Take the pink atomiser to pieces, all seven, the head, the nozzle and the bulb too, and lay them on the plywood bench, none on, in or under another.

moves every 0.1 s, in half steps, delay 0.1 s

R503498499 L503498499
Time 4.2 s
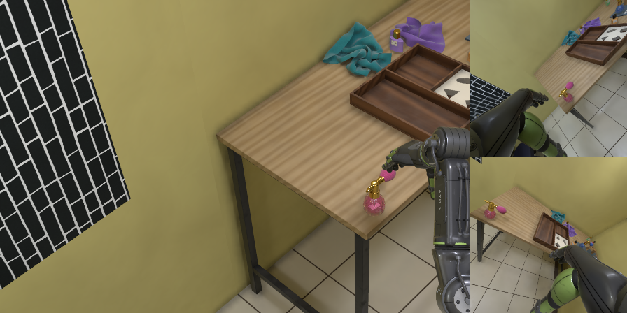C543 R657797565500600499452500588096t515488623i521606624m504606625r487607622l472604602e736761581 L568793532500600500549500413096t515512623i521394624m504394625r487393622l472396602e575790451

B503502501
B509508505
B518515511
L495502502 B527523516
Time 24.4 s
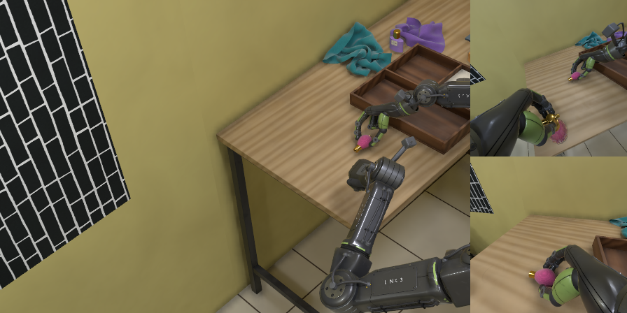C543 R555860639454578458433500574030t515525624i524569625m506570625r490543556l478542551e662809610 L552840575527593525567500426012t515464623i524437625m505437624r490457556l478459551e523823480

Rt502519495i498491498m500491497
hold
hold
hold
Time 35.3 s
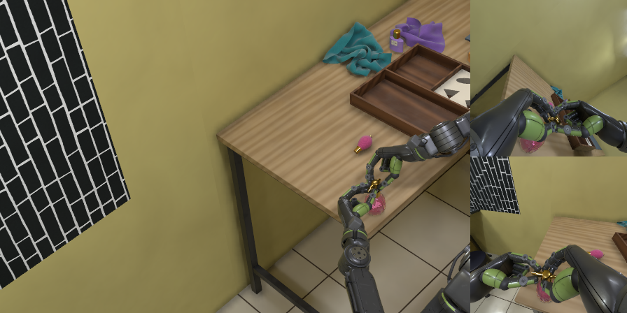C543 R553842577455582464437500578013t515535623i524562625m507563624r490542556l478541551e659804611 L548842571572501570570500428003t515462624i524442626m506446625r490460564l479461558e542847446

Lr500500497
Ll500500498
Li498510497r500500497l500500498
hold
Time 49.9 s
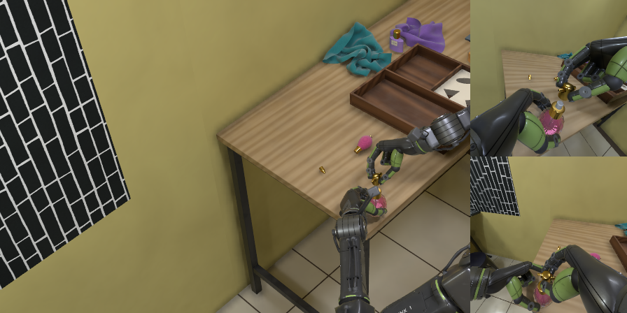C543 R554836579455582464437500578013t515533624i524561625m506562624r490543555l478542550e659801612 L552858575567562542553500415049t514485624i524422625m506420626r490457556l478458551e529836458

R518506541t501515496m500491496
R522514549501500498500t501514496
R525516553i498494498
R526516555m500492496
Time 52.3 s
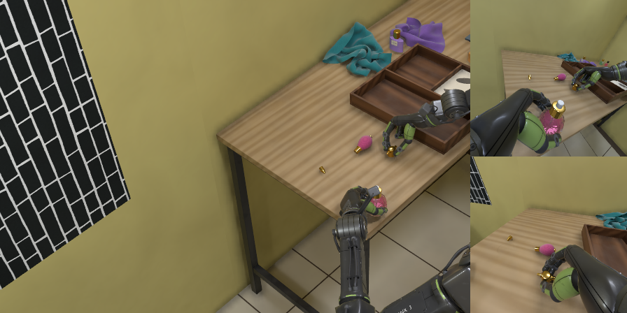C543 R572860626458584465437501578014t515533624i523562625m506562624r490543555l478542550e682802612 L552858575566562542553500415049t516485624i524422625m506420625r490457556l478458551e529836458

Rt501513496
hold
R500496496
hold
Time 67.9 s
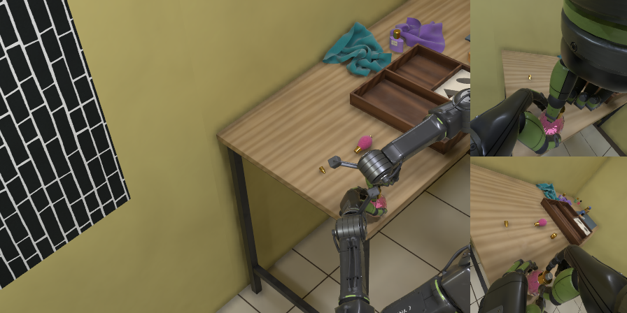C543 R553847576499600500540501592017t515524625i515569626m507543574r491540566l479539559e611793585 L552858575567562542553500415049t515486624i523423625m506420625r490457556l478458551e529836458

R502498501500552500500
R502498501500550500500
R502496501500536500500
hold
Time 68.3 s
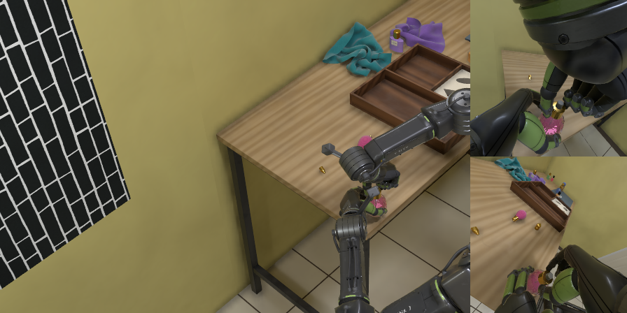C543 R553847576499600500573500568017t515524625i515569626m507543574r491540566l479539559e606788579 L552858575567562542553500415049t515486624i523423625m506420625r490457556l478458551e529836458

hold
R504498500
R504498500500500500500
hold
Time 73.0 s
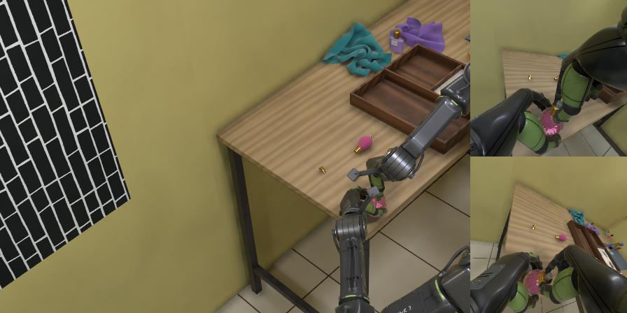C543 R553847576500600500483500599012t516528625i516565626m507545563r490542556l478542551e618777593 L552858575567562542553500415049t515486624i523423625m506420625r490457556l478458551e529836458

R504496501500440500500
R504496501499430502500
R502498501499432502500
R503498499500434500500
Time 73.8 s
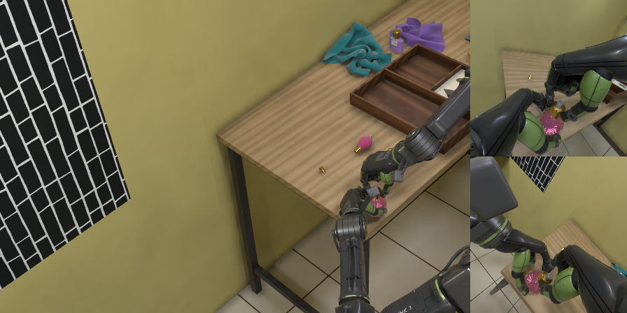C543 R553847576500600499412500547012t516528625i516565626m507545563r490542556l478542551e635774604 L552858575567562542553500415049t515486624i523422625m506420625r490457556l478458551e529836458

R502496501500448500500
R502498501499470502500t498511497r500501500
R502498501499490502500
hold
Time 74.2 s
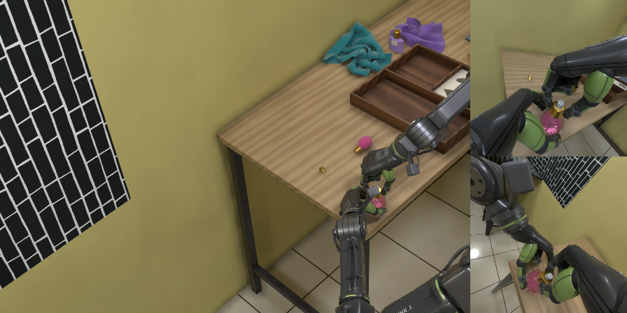C543 R553847576500600500402500519011t516528625i516565626m507545563r490543556l478542551e641773607 L552858575567562542553500415049t515486624i523422625m506420625r490457556l478458551e529836458

hold
R503498499
hold
R503496499
hold
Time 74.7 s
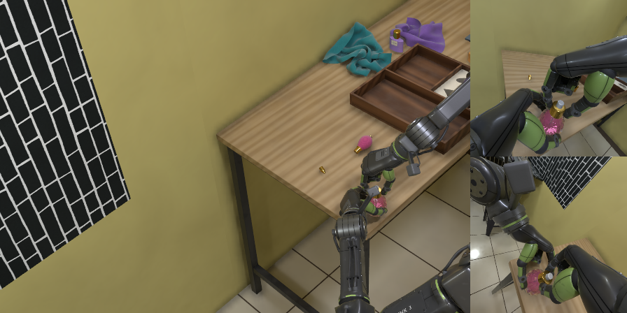C543 R553847576500600500402500519011t515528625i516565626m507545563r490543556l478542551e641774607 L552858575567562542553500415049t515486624i523422625m506420625r490457556l478458551e529836458

hold
R503494499
hold
R503498499t501511497
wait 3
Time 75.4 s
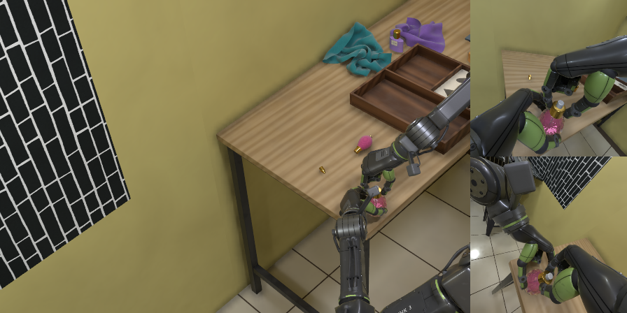C543 R553847576500600500402500519011t515528624i516565626m507545563r490543556l478542551e641774607 L552858575567562542553500415049t515486624i523422625m506420625r490457556l478458551e529836458

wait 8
Lt500472494i500513498
hold
hold
hold
hold
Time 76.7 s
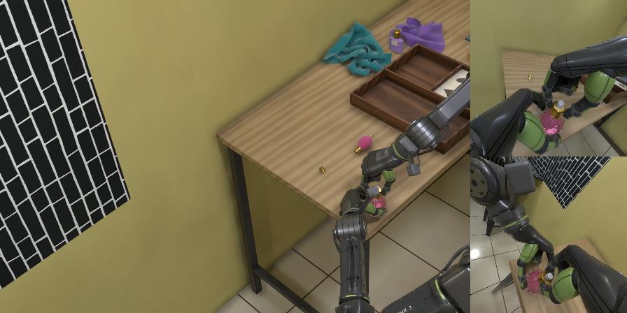C543 R553847576500600500402500519011t515528625i516565626m507545563r490543556l478542551e641774607 L552858575567562542553500415049t515486624i525423625m506420625r490457556l478458551e529836458

Rt501508498i501493498
Rt500502500i500498500 Lt500473494i498512498
Rt500499500i500501500
R503498499t500497500i500503500
Rt500496500i500504500
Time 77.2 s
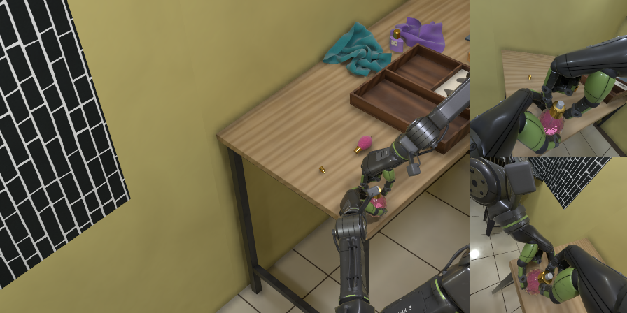C543 R553847576500600500402500519013t516527625i515566626m507545563r490543556l478542551e641774607 L552858575567562542553500415049t514486624i524423625m506420625r490457556l478458551e529836458

hold
Ri500502500m500499503r500499502l500499501
Rt499500500m500499506r500498504l500500503 Lt503473495
Rm499500507r500499503l500499504
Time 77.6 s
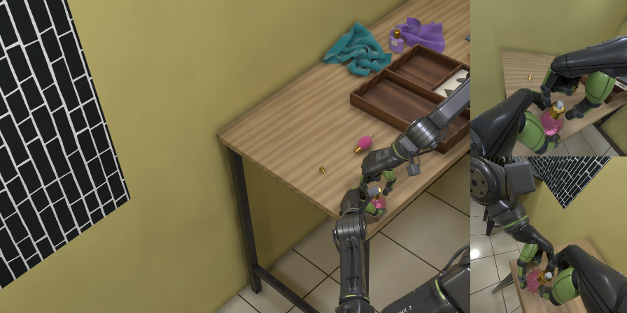C543 R553847576500600500402500519018t516524625i515570626m507544563r490543557l478542551e641774607 L552858575567562542553500415049t514486624i524423625m506420625r490457556l478458551e529836458

Rm499500506r500499506
Rm500500505l501497504
Rr500499505l501498503 Lt503471494
Rm500500502r500500502l501499503
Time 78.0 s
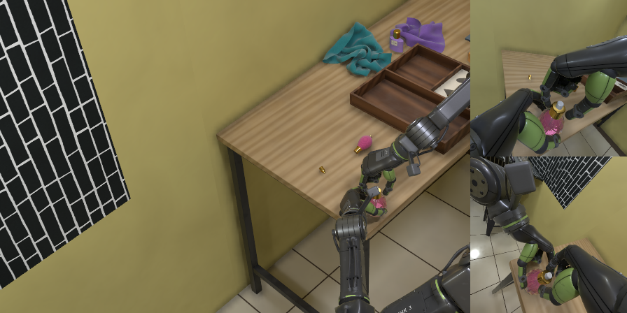C543 R553847576500600500402500519018t515524625i516570626m506543571r490541563l478540556e641774607 L552858575567562542553500415049t514486624i524423625m506421625r490457556l478458551e529836458

Rm500500502r500500502
R502498501500504500500l500500502
R502498501500522500500l500500501 Lt503470493i499513498
R503498499500538500500
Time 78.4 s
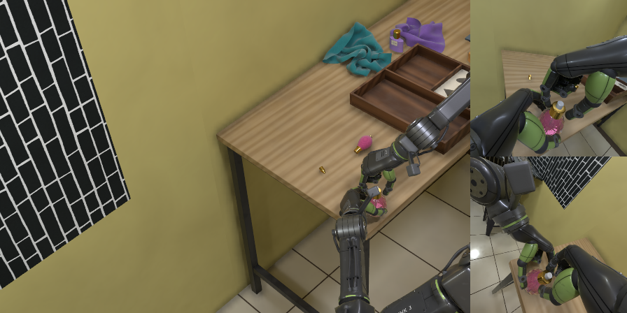C543 R553847576500600500402500520018t515524625i516570626m507543574r490541566l479539559e641774607 L552858575567562542553500415049t514486624i524423625m506420625r490457556l478458551e529836458

R503498499500546500500
R500498500500548500500
R501498498500546500500
R503498499502546501500
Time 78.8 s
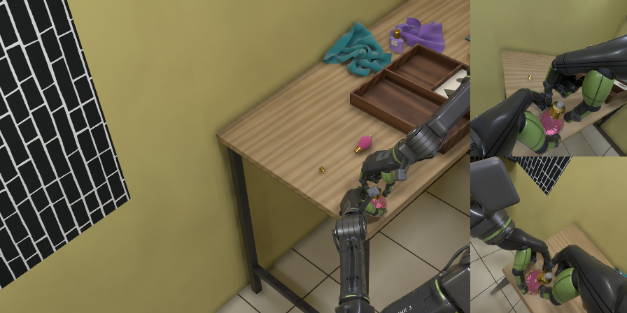C543 R553847576500600499414500551018t515524625i516570626m507543574r490541566l479539559e636775605 L552858575567562542553500415049t515486624i524423625m506420625r490457556l478458551e529836458

R502498501502548501500
R502498501500548500500 Lt503471493
R503498499500546500500
R503498499500546500500
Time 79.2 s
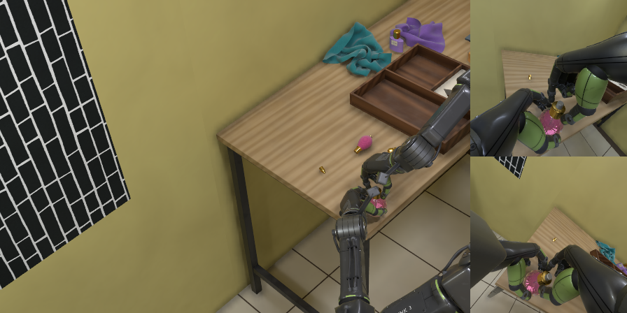C543 R553847576499600499437500578018t515524625i516570626m507543574r490541566l479539559e628776600 L552858575567562542553500415049t515486624i524423625m506420625r490457556l478458551e529836458

R503498499500546500500 Lt503472494i498512498
R503498499501542498500
R503498499501524498500
hold
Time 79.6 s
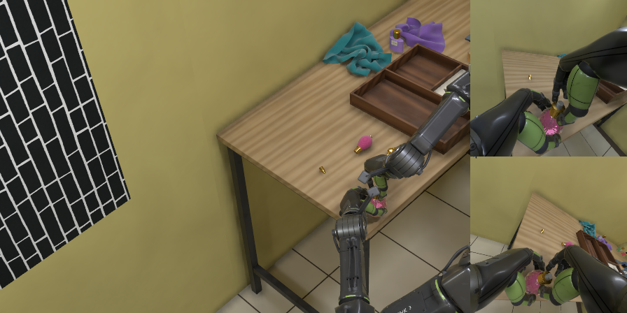C543 R553847576499600500467500594018t515524625i516570626m507543574r490541566l479539559e621777595 L552858575567562542553500415049t515486624i524423625m506420625r490457556l478458551e529836458

hold
hold
hold
hold
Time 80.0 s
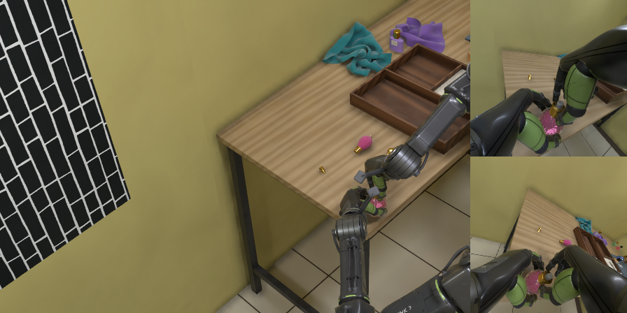C543 R553847576500600500470500595018t515524625i516570626m507543574r490541566l479539559e621777595 L552858575567562542553500415049t515486624i524423625m506420625r490457556l478458551e529836458

hold
Rt500507500i499493500
hold
Ri500493500
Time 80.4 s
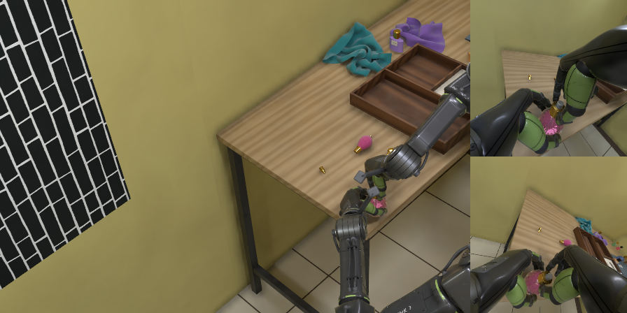C543 R553847576500600500470500595014t515527625i515567626m507543574r490541566l479539559e621777595 L552858575567562542553500415049t515486624i524423625m506420625r490457556l478458551e529836458

Rt501503499i501496499
Rt501507498i501492498m500500499r500500499l500500499
Rt501511497i502488497m500500497r500500497l500500497
Rt501512497i502487497l501500497
Rt501512497i502487496m500500497r500500497
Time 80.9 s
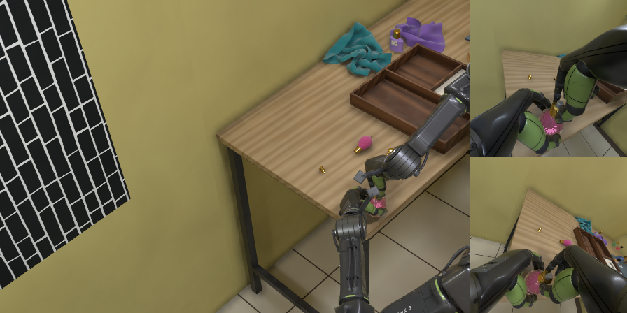C543 R553847576500600500470500595011t515528625i515564626m507543573r490541564l479539558e621777595 L552858575567562542553500415049t515486624i524423625m506420625r490457556l478458551e529836458

Rm500500497r500500497l501501497
Rm500500497
Rm500500497r500500497
Rm500500497r500500497l500500498
hold
Rm500500497r500501497l500501498
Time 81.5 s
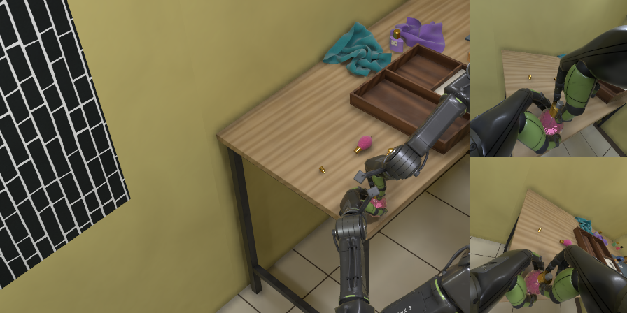C543 R553847576500600500470500595011t515528625i515564626m507544568r490540560l479540554e621777595 L552858575567562542553500415049t515486624i524423625m506420625r490457556l478458551e529836458

hold
Rm500500497l500501499
Rm500501498r499501499l500501499
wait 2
R502498501499482502500
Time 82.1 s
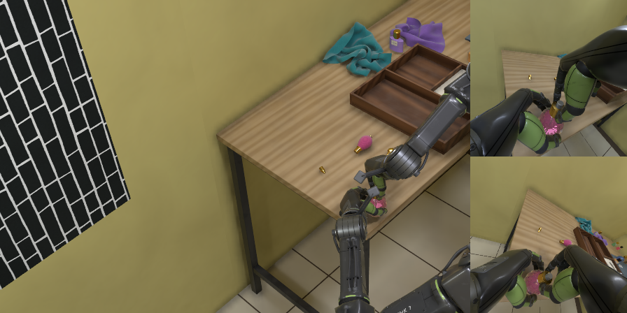C543 R553847576500600500470500595011t515528625i515564626m507545563r490542556l478542551e621777595 L552858575567562542553500415049t515486624i524423625m506420625r490457556l478458551e529836458

R502498501499454502500
R504496501500434500500
R504496500500432500500
R504498500500436500500
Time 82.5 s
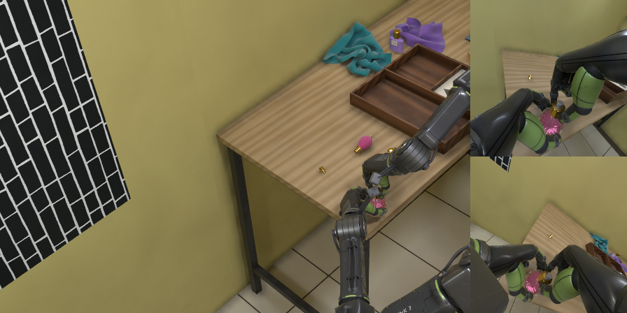C543 R553847576500600499438500578012t515528625i515564626m507545563r490542556l478542551e627776599 L552858575567562542553500415049t516486624i523423625m506421625r490457556l478458551e529836458

R503498499499440502500
R503496499499442502500
R504496500500460500500
hold
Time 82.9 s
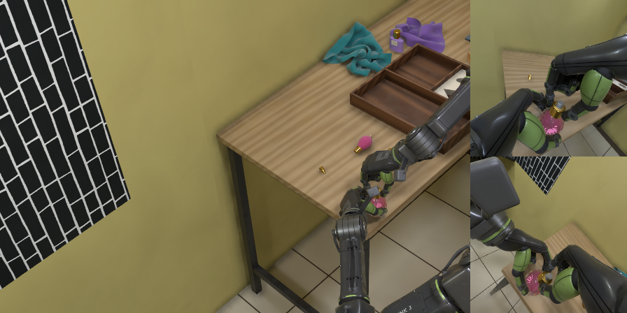C543 R553847576500600500410500544011t516528625i515564626m507545563r490542556l478542551e636775605 L552858575567562542553500415049t516486624i524423625m506421625r490457556l478458551e529836458

R503498499 Lt501471494
hold
R503498499500500500500
hold
R502496501
R502494501
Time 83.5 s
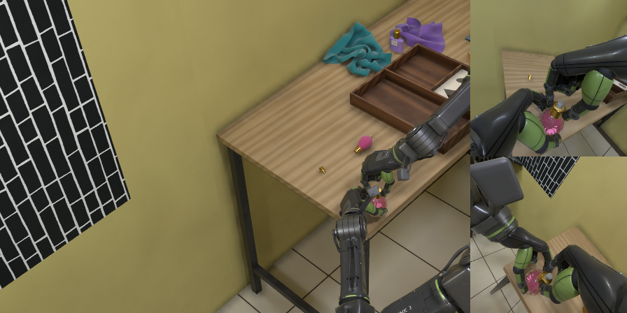C543 R553847576500600500409500542011t516528625i515564626m507545563r490542556l478542551e638775606 L552858575567562542553500415049t515486624i523423625m506421625r490457556l478458551e529836458

hold
R503494499
hold
R503498499
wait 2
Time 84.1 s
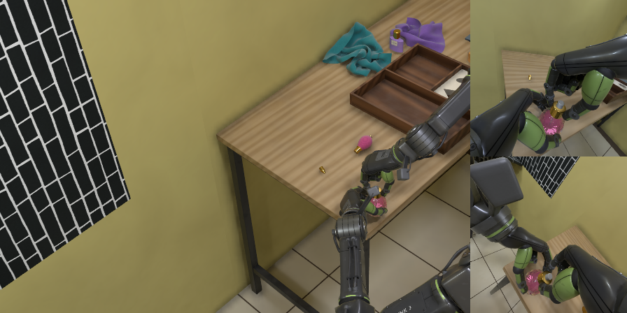C543 R553847576500600500409500542012t516528625i515564626m507545563r490542556l478542551e638775606 L552858575567562542553500415049t515486624i524423625m506421625r490457556l478458551e529836458

hold
hold
hold
Rt499512497m500501499r500501499
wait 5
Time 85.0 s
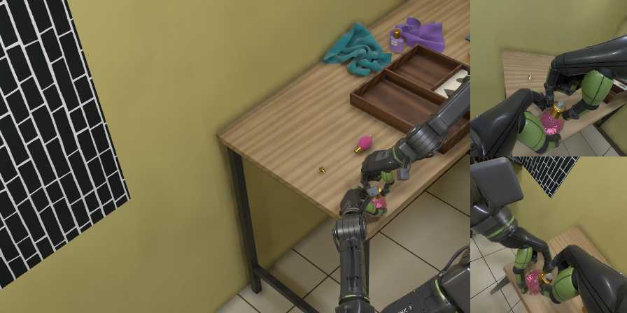C543 R553847576500600500409500542012t515528625i515564626m507546562r490543556l478542551e638775606 L552858575567562542553500415049t515486624i524423625m506421625r490457556l478458551e529836458

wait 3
Lt500471493i500512498
hold
hold
Rt500509498i501492498
Rt500503500i500498500
Rt500499500i500501500
Rt500497500i500503500
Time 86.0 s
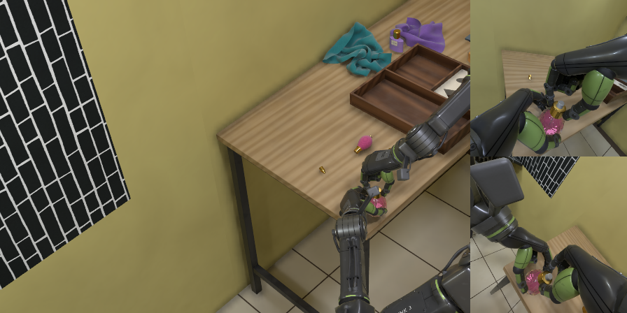C543 R553847576500600500409500542013t515527625i515564626m507546562r490543556l478542551e638775606 L552858575567562542553500415049t515486624i525423625m506420625r490457556l478458551e529836458

Rt500495499i500505499
hold
Rt500498500i500503500m500499503r500499502l500499501
Rt500501500m500498507r500497503l501497503 Lt503472494
